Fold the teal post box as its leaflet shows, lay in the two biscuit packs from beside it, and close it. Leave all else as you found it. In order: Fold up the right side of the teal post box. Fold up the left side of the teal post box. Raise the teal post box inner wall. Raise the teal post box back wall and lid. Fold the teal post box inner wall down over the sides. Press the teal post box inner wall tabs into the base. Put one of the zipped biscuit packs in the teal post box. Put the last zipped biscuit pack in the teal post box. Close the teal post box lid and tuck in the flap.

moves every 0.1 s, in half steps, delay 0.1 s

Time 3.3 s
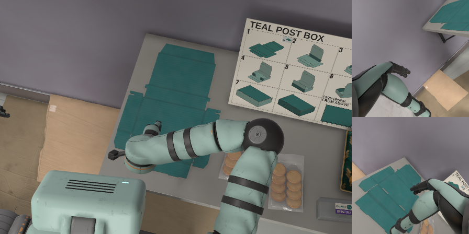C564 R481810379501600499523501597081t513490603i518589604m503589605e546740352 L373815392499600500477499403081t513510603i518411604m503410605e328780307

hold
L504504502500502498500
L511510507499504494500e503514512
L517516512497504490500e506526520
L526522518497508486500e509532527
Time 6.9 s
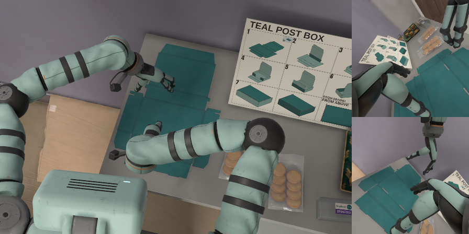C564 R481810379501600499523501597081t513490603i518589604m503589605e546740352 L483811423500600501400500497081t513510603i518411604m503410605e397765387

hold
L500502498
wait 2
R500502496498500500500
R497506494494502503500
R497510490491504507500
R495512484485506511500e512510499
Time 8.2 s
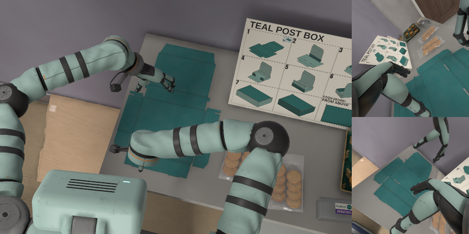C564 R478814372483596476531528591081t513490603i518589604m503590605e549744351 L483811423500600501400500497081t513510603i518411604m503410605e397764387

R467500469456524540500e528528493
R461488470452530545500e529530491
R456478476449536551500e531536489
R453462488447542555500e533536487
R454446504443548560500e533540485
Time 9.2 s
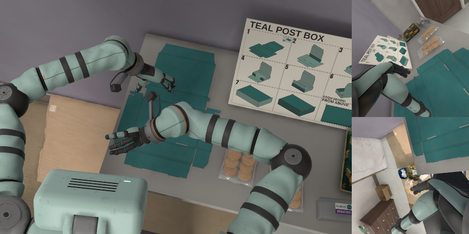C564 R457790376402491482490600501081t513490603i518589604m503590605e565763345 L483811423500600501400500497081t513510603i518411604m503410605e397765387

R579440637430582567500e535546467
R614466646428584565500e533546465
R644494645424586565500e533544463
R659520630425584561500e527536465
R640536605429576553500e514522481
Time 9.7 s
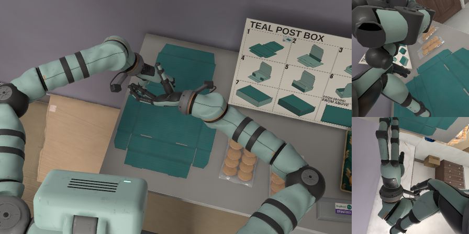C564 R484776416444456571424561477081t513490603i518589604m503590605e575773335 L483811423500600501400500497081t513510603i518411604m503410605e397765387

R606542584432566543500
R578552563433556534500
R562558544433548530500e487490515
R553566525430542529500e485490515
R543570504430538527500e487486515
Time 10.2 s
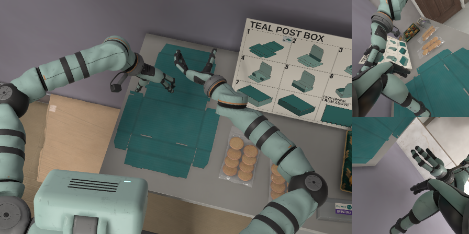C564 R515790439507507599402518506081t513490603i518589604m503590605e575775334 L483811423500600501400500497081t513510603i518411604m503410605e397765387

R541568486430534523500e493482511
R541564470432528520500e497482506
R534552461436522520500e500480504
R526542453438518520500
R517534448442514522500
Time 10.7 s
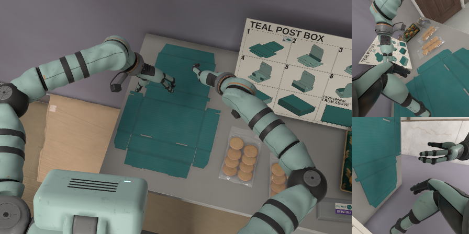C564 R527810434525568569404507528081t513490603i518589604m503590605e575771336 L483811423500600501400500497081t513510603i518411604m503410605e397765387

R509520449448510521500
R503510449454506520500
R498502452460502520500e496488502
R496496458464500519500e496486504
R494492462469500517500e496490504
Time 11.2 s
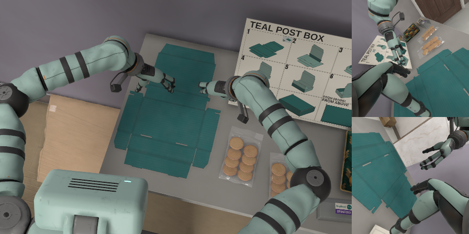C564 R529816419512596527406502533081t513490603i518589604m503590605e576768335 L483811423500600501400500497081t513510603i518411604m503410605e397765387

R493492469475500514500e496496504 L498502498
R494490474481498514500e496494504
R494492478485498511500
R497492484489498507500
R497496490
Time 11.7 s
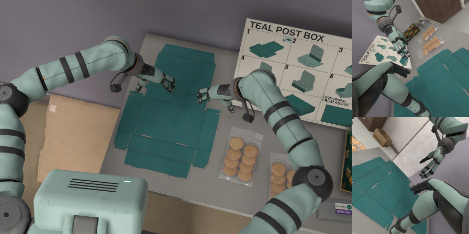C564 R527813410498600505405496533081t513490603i518589604m503590605e576766335 L483811423500600501400500497081t513510603i518411604m503410605e397765387

R497500494498500502500
hold
hold
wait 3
R498502496
hold
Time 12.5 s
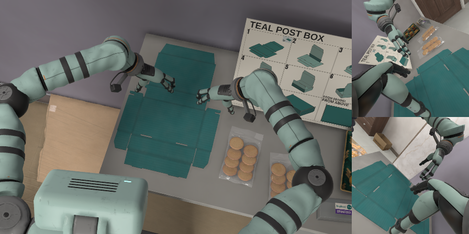C564 R527812409496600503405495532081t513490603i518589604m503590605e576766335 L483811423500600501400500497081t513510603i518411604m503410605e397765387

hold
hold
R498508498e497516506 L500508498e506514501
R498522498498500500500e499546508 L500524498e505542506
R500540498e503570510 L498540500498500500500e501564510
R500552500e505580510 L498552500e501574514
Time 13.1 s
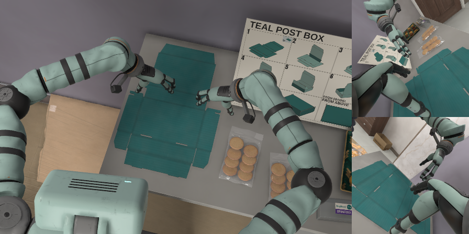C564 R527815409496600502405495532081t513490603i518589604m503590605e576770335 L483813423500600501400500497081t513510603i518411604m503410605e397769388

R500554502e505578510 L500556500e499572512
R498548498e505568510 L500550498e499564512
R498538496500500500500e507556509 L498538496e499554514
R500536496e507554511 L498536496e499552514
R498538496e507554511 L500538498e500550516
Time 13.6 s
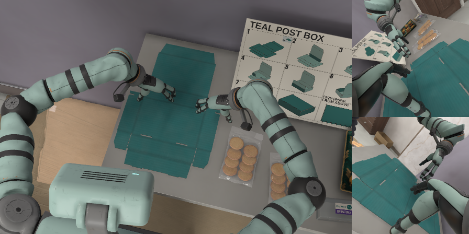C564 R527828409496600501405496532081t513490603i518589604m503590605e579790336 L483827423500600500400500497081t513510603i518411604m503410605e395788391

R500538498e507552511 L500538498e500550516
R500538498e507552511 L498536498e500550516
R498534496e509550511 L498532496e498546516
R498524496e509548513 L500524496e498542518
R500510496502500500500e507536511 L500510496502500500500e500532516
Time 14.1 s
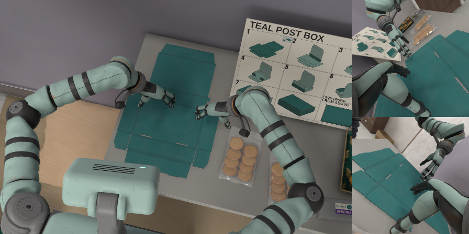C564 R527839409496600501405496532081t513490603i518589604m503590605e582805338 L483837423500600500400500497081t513510603i518411604m503410605e393802395

R500500498 L498498496
hold
hold
R498504496
hold
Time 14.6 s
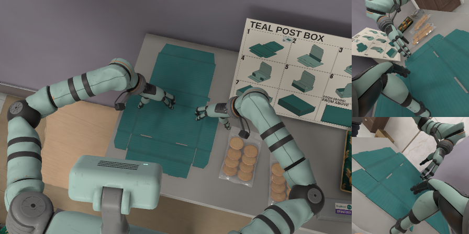C564 R527839409496600502405495532081t513490603i518589604m503590605e584810339 L483837422500600501400500497081t513510603i518411604m503410605e393805397

hold
Ri499500500m500490501
R500502498i497500500m500463490
Ri496500500m501450470
Ri496500500m502462462
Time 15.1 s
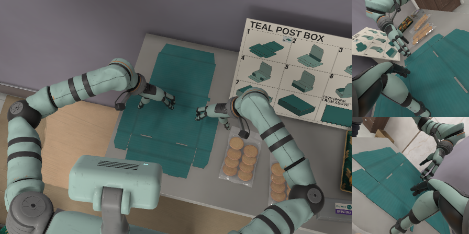C564 R527839409496600502405495532080t513490603i517589604m503576605e583810339 L483838423500600501400500497081t513510603i518411604m503410605e393805397

Rm502482470
hold
Rm500498494 L500502498
Rm500500496
R500510498t500505501i500495501 L500516500t500495501i500505501m500505500
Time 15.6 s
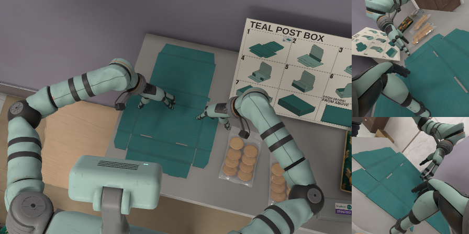C564 R527840409496600502405495532060t513489603i513588604m505536566e583810339 L483838423500600501400500497081t513510603i518411604m503410605e393805397

R500528502t500509500i500490496 L500546502
R500540504t500511496i500488492 L502558502i500505501m500505500
R498544500t500513489i500490488 L500546500t500495501m500501500
R498540496t500512487i500491489 L500530498t500499500m500502500
R500536496t500510490i500497494 L500522496
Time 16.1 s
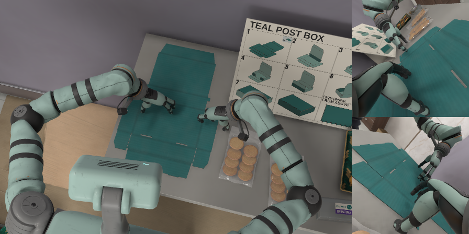C564 R527847409496600502405495532040t513502600i513573598m505537563e583814338 L484848423500600501400500497076t513505604i518417606m503416605e393811396

R500528496t500504495i500497497 L500518496m500501500
R496520498t500503498i500497499 L498518496
R492512501t500504499i501495498m500500499 L498522498
R488506501t500501500i500498500 L498526498
R486504503t500504500i500496500 L496528498
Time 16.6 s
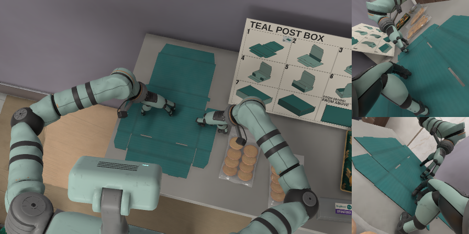C564 R526853409496600502405495532026t513512590i513566591m505537563e582817338 L484850423501600502400501497075t512505604i518417606m503417604e393813395

R488502505t501500501i500501501 Lm501499502
R490500505t501500500 Lt501499501
R492494505 Lt501498501i500499499m502499502
R492490503t500502499
R492484503 Lm502498502
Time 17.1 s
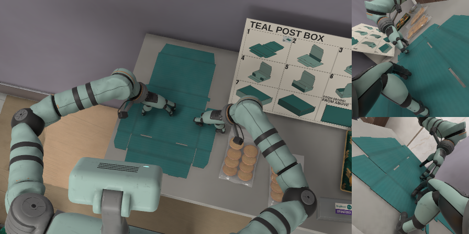C564 R524852410496600502405496532027t514511591i513566592m505537562e581817340 L484850423501600502400501497075t512506605i518418606m503418604e393814395

R490480503
R486478503t499504499 Lt501497500
R482478504t499504498 Lm502497502
R478478506t499505498 Li500500501m502497503
R488486503500498502500 Lt501496501
